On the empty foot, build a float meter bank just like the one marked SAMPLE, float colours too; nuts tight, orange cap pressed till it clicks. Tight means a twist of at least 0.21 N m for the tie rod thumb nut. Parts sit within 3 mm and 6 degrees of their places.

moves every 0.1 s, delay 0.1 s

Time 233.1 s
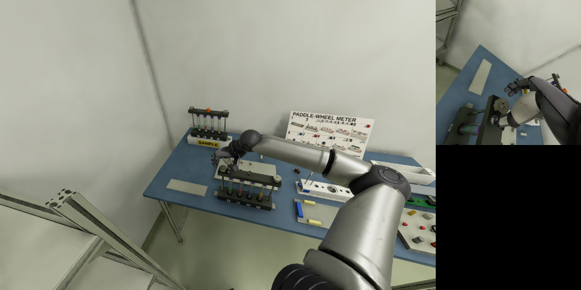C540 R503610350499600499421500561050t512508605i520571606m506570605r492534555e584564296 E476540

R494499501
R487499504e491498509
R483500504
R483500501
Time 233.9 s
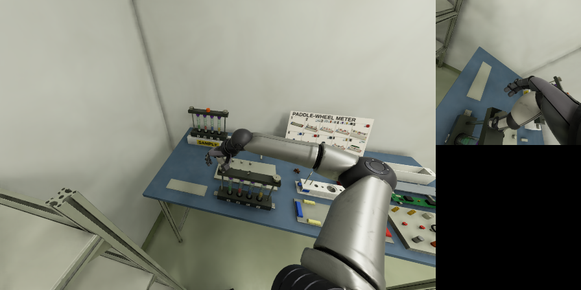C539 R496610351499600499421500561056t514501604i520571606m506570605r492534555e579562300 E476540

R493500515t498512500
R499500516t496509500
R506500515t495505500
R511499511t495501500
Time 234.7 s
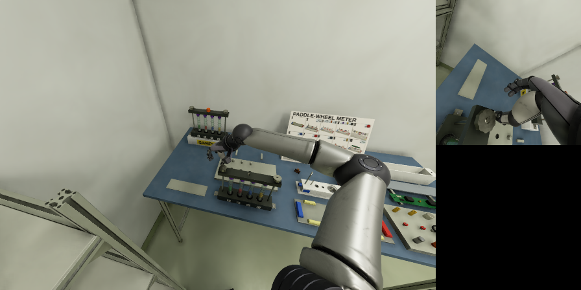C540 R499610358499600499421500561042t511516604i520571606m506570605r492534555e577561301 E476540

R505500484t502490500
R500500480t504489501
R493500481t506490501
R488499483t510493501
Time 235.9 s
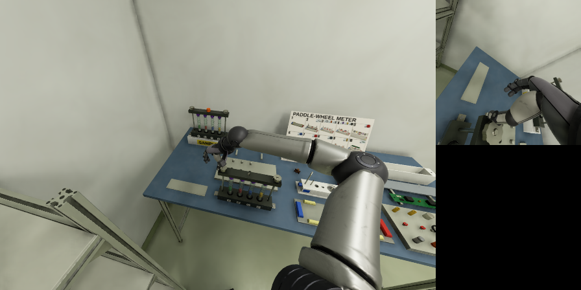C540 R495610356499600499421500562047t521511604i520571606m506570605r492534555e576560303 E476540

R515501508t493499500
R517501502t492497500
R515501495t490493500
R512501488t492490500
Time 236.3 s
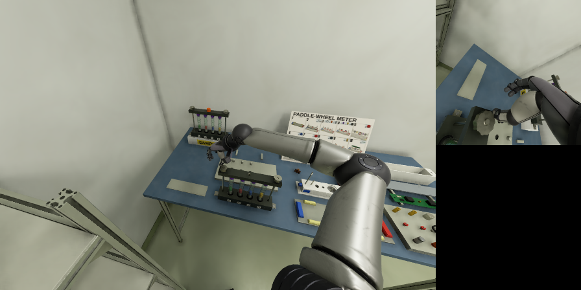C540 R499610358499600499421500562041t513517604i520571606m506570605r492534555e578561300 E476540

R506500483t495488500
R500499480t500489500
R493499481t503491500
R488499484t507494500
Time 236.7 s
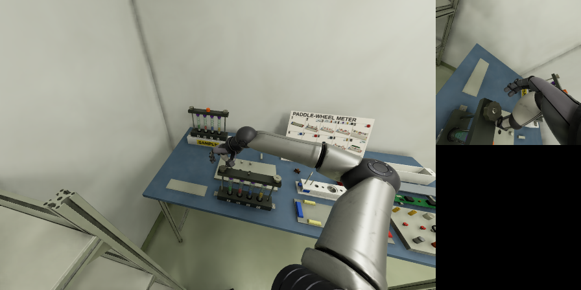C540 R500610353499600499421500561054t503504603i520571606m506570605r492534555e580562298 E476540

R484499490t510498501
R481499495t512503501
R481499503t511507501e490499509
R485499509t507510500e489499509
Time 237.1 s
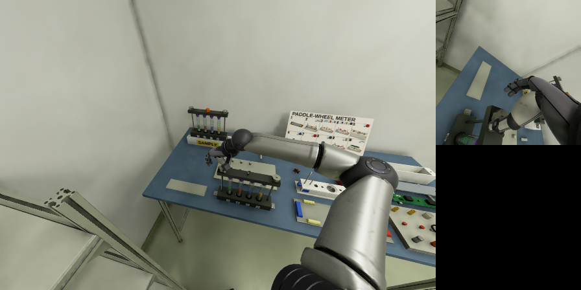C539 R496610351499600499421500561059t513498604i520571606m506570605r492534555e578561300 E476540

R492500514t502510500
R500500515t499508500
R506500513t497505500
R511500511t495503500
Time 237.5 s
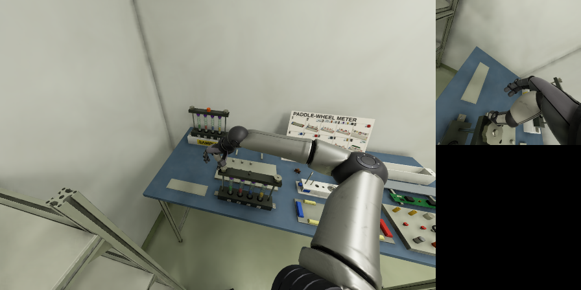C540 R495610355499600499421500562047t520510604i520571606m506570605r492534555e576560302 E476540

R514500507t493500500
R516500502t492497501
R517500496t491493501
R517500489t494496501i499499500m500498501
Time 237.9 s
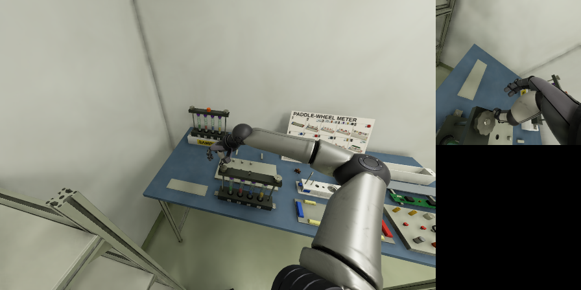C540 R499609358499600499421500562040t513517604i520571606m506570605r492534555e578561300 E476540

R515500479t499496500i499496499m500496500
R513499469
R508497472t504497500i500496500
Rt506498500
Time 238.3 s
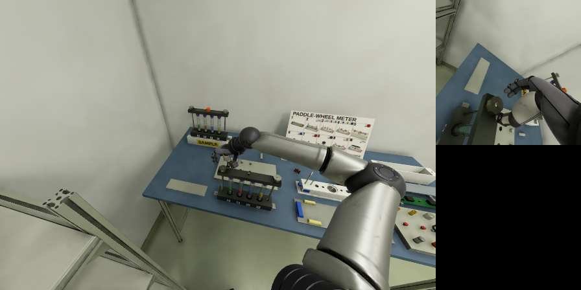C540 R504609351499600499421500561041t510513604i520567605m506566605r492534555e584564295 E476540

R500498492t503499500
Rt501500500
hold
hold
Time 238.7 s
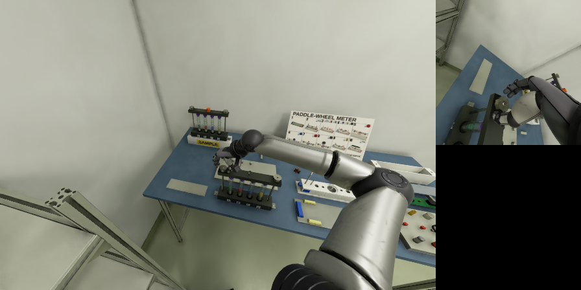C540 R504609349499600499421500561040t513513604i520565605m506566605r492534555e585565294 E476540

R499500499t500505500i500495500m500495500
hold
Ri500495500m500495500
R500500500t499503500i500494500m500496500
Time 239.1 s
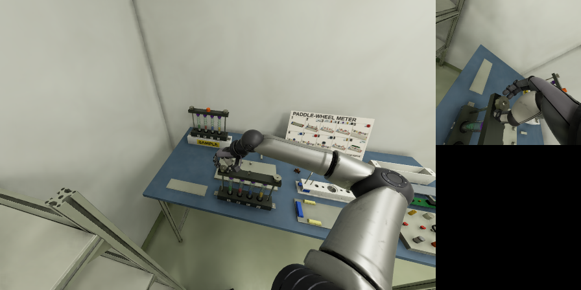C540 R504609349499600499421500561031t513517604i520560605m506561605r492534555e585565295 E476540

Rt499503500i500495500m500496500
Rt500503500i500494499m500496500
Rt500504500i500499499m500496500
Ri500497499m500498499
Rt501516496i499491498m499493497r500500499
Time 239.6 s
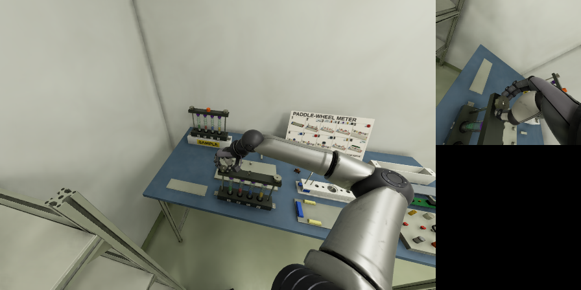C540 R504609349499600499421500561024t513520604i520556605m505557605r492534555e585565295 E476540

Rt503527491i498485496m499488495r500500497
Rt503530488i498484494m499486494
Rt503530488i497482494m500485494r500500498
Rt502527490i497484495m500486495r500500498
Rt501521493i498487496m500489496r500500498
Rr500500498
Rr500500498
Rr500500498
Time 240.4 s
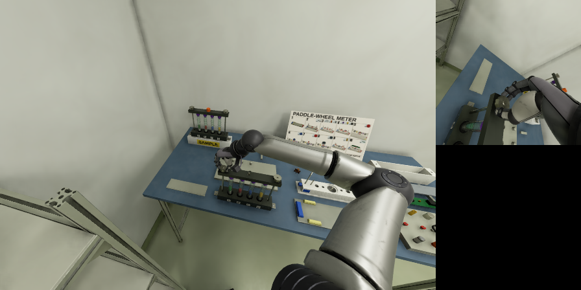C540 R504609349499600499421500561022t513521604i520555605m505556605r492534550e585565295 E476540

R499499499500501500500
R499499499500508500500
R499499499500516500500r500501499
R499499499500523500500
R499499499500525500500
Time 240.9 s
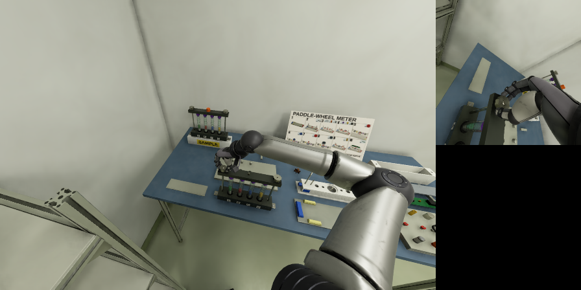C540 R504609349499600499428500569022t511521604i521555605m505557605r492534548e585564295 E476540

R500499500500526500500
R500499500500526500500t506522493r500501499
R500499499500526500500
R500499499500526500500t507525491i497487495m499488495
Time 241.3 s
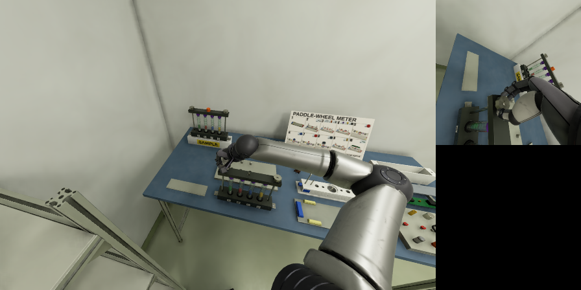C540 R504609349499600499451500587021t510521604i521554605m505557605r492535547e583562296 E476540

R500499499500526500500t507528489i497485494m499486494
R500499499500526500500t508531487i497483494m499485494e489494510
R500499499500526500500
R500499499500526500500
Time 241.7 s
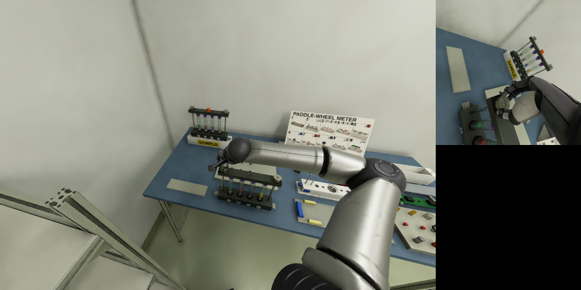C540 R504609349498600499479500598020t510522604i522554605m505556605r492536547e580560299 E476540

R500499499500526499500
R500499499500525499500
R500499499500520499500t511530487m500484493
R500499499500515500500
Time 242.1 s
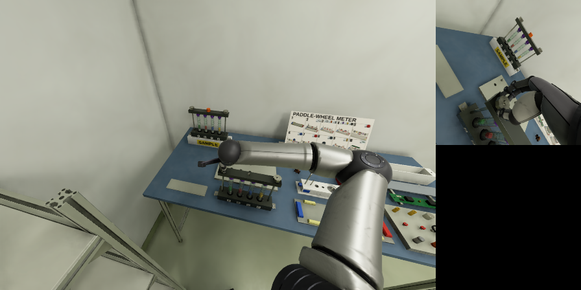C540 R504610349499600500508500600020t509522604i522554605m504556605r492536547e574557303 E476540

R500499499500511500500
R500499499500510500500t511530487i495483493
R499499499500509500500
R499499499500509500500
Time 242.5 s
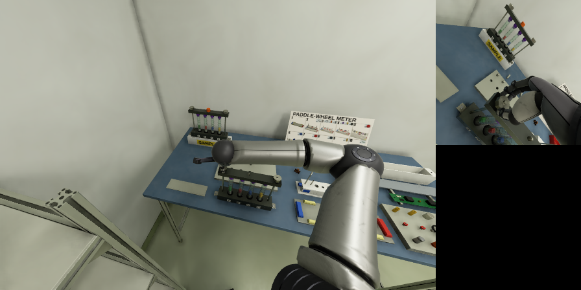C540 R504610349499600500521500598020t510522604i522554605m505556605r492536547e571556304 E476540

R499499498500509500500
R500499498500509500500
R500499498500509500500t512531487i495482493
R500499498500509499500
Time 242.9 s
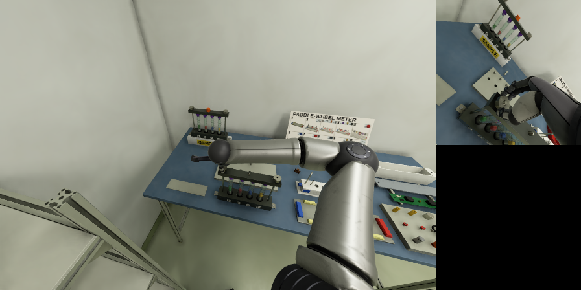C540 R504610348498600500530500595020t510522604i522554605m505556605r492536547e569554305 E476540

R500499498500509500500
R500499498500510500500
R500499498500499500500
Rt512531487m500485494
